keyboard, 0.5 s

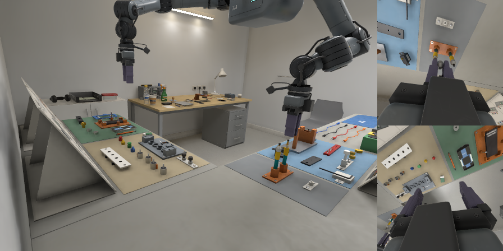R -276 74 977, 0 100 0, -40 0 91, 94. L 351 199 660, -1 100 0, -73 0 -68, 16. Base. Camera 360, 1 28 96, 100 -4 0

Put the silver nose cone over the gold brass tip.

L> d3 f12 w15 q14 x16
